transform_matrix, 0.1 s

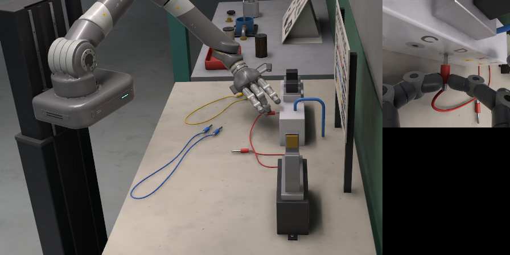R 500 434 59, 74 -27 -62, 32 -67 67, 6, tips 0 -17 159, 30 95 177, 0 12 161, -30 94 176. Base. Camera 1384 -1235 962, -53 72 -45, 83 55 -8
matrix: 0.593 0.324 0.737 0.500 0.695 -0.668 -0.266 0.434 0.406 0.671 -0.621 0.059; gripper: 0.006; thumb: 0.000 -0.017 0.159; index: 0.030 0.095 0.177; middle: 0.000 0.012 0.161; ring: -0.030 0.094 0.176
base: 0.000 0.000 0.000

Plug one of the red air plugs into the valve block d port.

matrix: 0.591 0.324 0.739 0.506 0.696 -0.668 -0.264 0.437 0.408 0.670 -0.620 0.060; gripper: 0.000; thumb: 0.000 -0.006 0.153; index: 0.030 0.095 0.176; middle: 0.000 -0.006 0.150; ring: -0.030 0.095 0.176
